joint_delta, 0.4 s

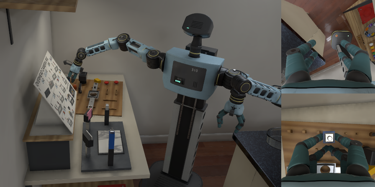R joints 66 115 -100 63 -68 46 -89, 158 -824 139, 17 -33 -93, -84 -53 3, 19, tips 19 -16 129, 19 19 130, -19 6 130, -19 -3 131. L joints 82 78 -61 126 -78 108 -41, 360 299 300, 0 0 -100, 0 -100 0, 60, tips 19 38 131, 19 -38 131, -19 -37 131, -19 38 131. Torso joints 729. Base. Camera 1510 353 978, -81 -37 -46, -46 89 9

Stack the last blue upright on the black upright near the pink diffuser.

R467597571683457507479485t500527485i500457470m500461465r500539463 L500501500500500500499501t500500500i500501500m500500500r500500500 B500500500
